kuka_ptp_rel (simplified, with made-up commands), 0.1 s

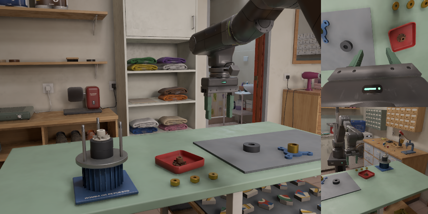R joints -20 52 44 0 84 -1, 701 170 154, -1 0 -100, -36 93 0, 68. Torso joints 430. Camera -165 350 318, 99 1 -16, 1 -100 -1

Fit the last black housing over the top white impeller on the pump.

PTP_REL {A1 1.79, A2 1.14, A3 -1.30, A4 -0.01, A5 0.15, A6 -1.79}
